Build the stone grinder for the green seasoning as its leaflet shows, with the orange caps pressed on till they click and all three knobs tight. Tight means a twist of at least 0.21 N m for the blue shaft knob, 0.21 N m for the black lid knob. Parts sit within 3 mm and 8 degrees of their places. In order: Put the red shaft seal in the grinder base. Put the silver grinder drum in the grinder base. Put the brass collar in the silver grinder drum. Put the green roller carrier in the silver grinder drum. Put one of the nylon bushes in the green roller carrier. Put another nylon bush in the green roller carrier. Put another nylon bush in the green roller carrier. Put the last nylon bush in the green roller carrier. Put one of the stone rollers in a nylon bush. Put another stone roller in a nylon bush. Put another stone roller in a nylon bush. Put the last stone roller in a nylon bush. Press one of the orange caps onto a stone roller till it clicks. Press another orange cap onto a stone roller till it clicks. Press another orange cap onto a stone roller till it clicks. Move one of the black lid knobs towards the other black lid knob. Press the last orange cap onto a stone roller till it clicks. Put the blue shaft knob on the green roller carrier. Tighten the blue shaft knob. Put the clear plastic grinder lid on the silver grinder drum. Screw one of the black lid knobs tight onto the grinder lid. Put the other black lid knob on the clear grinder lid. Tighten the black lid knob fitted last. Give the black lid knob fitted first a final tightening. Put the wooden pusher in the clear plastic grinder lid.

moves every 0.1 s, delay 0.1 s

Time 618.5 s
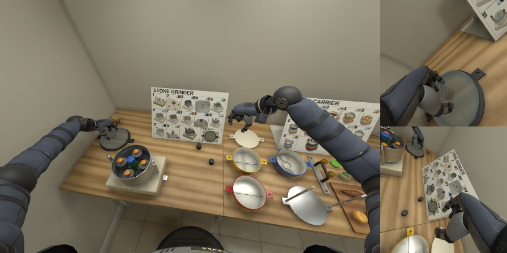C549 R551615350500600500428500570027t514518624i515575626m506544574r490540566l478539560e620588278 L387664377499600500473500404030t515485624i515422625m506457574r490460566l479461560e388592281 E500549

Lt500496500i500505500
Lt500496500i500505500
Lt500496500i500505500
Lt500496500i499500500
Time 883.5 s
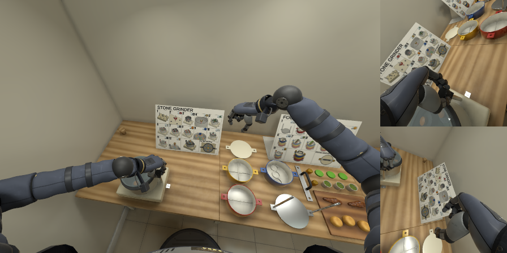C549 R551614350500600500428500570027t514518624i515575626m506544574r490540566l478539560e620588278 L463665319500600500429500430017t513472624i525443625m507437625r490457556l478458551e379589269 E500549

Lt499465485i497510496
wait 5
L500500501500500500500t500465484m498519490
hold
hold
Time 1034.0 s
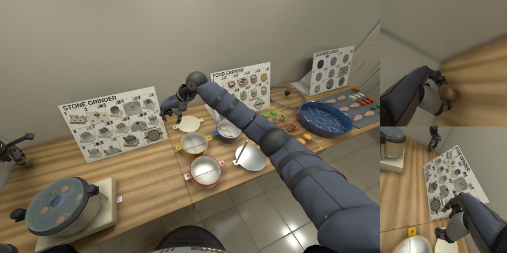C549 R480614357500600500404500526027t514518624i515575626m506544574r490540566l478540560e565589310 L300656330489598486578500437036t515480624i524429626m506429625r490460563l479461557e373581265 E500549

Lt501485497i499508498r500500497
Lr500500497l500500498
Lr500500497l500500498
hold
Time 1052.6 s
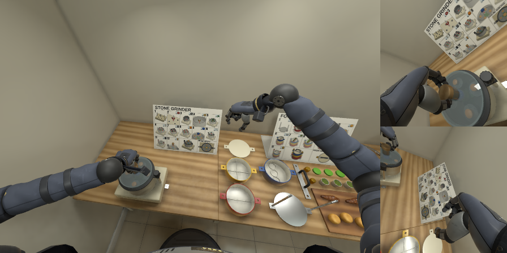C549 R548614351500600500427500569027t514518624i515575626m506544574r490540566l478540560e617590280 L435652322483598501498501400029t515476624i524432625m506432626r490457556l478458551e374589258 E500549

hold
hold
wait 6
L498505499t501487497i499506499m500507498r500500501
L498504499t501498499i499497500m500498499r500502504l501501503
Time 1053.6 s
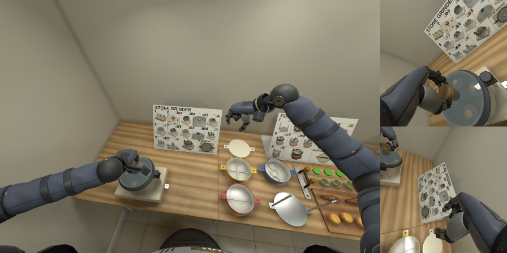C549 R548614351500600500427500569027t514518624i515575626m506544574r490540566l478540560e617590280 L435652322483599501498501400029t515476624i524432625m506432626r490457556l478458551e374589258 E500549

L498503499t500512501i500486501m501486500r500503507l500501504
L499502500t500518500i500482500m501482500r500501505l501503506
Li500486500m500485500r500501506l501502506
L500498500
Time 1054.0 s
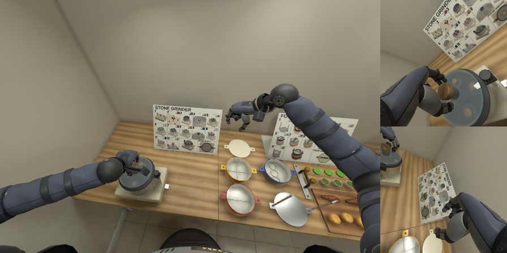C549 R549614351500600500427500569027t514518624i515575626m506544574r490540566l479540560e617590280 L435653321483598500498500400057t515489625i524416626m507417626r490459562l479461557e374589258 E500549

Lt500503500m500498500
Lr500500501
hold
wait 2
L500497500t500508500i500492500m500491500
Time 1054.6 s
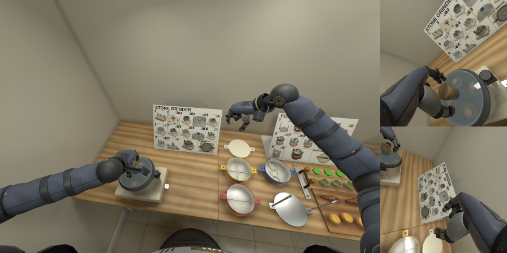C549 R548614351500600500427500569027t514518624i515575626m506544574r490540566l479540560e617590280 L435653321483598500498500400066t515494624i524413626m506413625r490460566l479461560e374589258 E500549

L500493500t500516499i500483499m500483500
L500487500t500517499i500484499m500483500
L500482500
L498478501i500498499
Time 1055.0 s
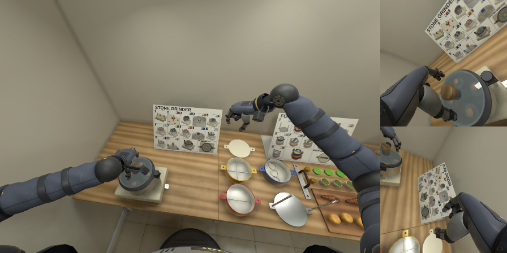C549 R548614351500600500427500569027t514518624i515575626m506544574r490540566l479540560e617590280 L435650321483598500498500400096t515509624i524396625m506397626r490460566l479461560e373587258 E500549

L494478502
L487481505500501498500
L482484507500501496500
L479487507499501496500
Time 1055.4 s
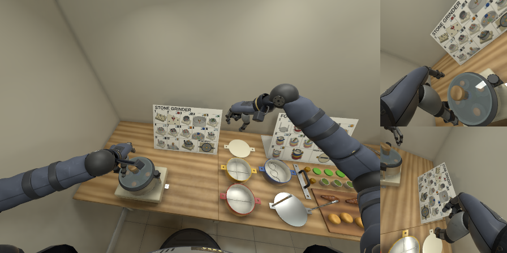C549 R548614351500600500427500569027t514518624i515575626m506544574r490540566l479540560e617590280 L432641323484599501498500400096t515512623i524398626m507394626r490460566l479461560e370582257 E500549

L478488507499502496500
L477488508500502496500
L477488509500501496500
L477487509500501496500
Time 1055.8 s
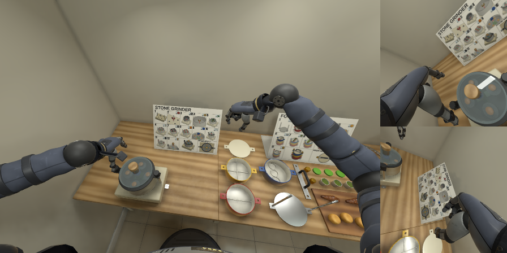C549 R548614351500600500427500569027t514518624i515575626m506544574r490540566l479540560e617590280 L422635326490600500495499400096t515512623i524399626m506394626r490460566l479461560e365569249 E500549

L477487509500501497500
L477487509500502497500
L478487509500502496500
L479489508500501496500
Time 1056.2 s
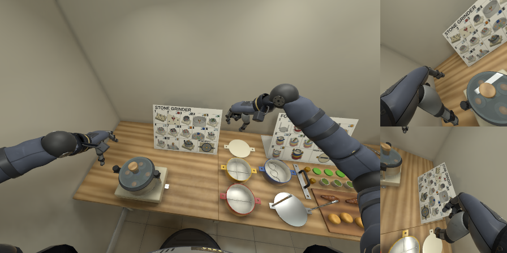C549 R548614351500600500427500569027t514518624i515575626m506544574r490540566l479540560e617590280 L413630330495600500493500400096t515512623i524399626m506394626r490460566l479461560e364563245 E500549

L482491506500501497500
L487493505500501498500
L492495503
L496497501
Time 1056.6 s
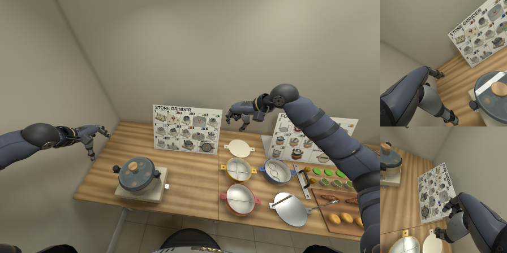C549 R548614351500600500427500569027t514518624i515575626m506544574r490540566l479540560e617590280 L405625333500600500491500400096t515512623i524399626m506394626r490460566l479461560e363558242 E500549

hold
hold
hold
hold
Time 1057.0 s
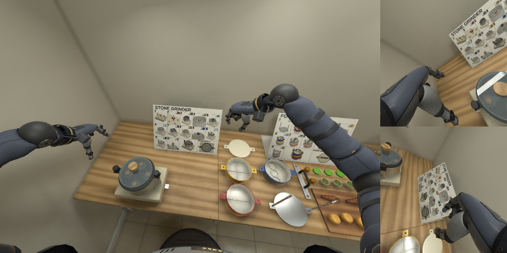C549 R548614351500600500427500569027t514518624i515575626m506544574r490540566l479540560e617590280 L405625333500600500491500400096t515512623i524399626m506394626r490460566l479461560e363558242 E500549

hold
hold
hold
hold
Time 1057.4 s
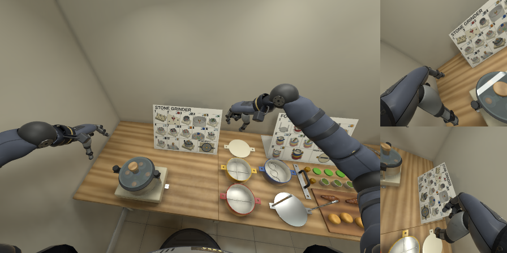C549 R548614351500600500427500569027t514518624i515575626m506544574r490540566l479540560e617590280 L405625333500600500491500400096t515512623i524399626m506394626r490460566l479461560e363558242 E500549

hold
hold
hold
hold
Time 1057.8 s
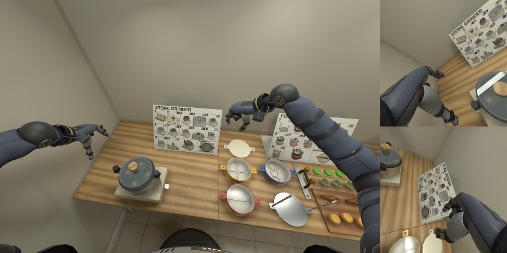C549 R548614351500600500427500569027t514518624i515575626m506544574r490540566l479540560e617590280 L405625333500600500491500400096t515512623i524399626m506394626r490460566l479461560e363558242 E500549

done
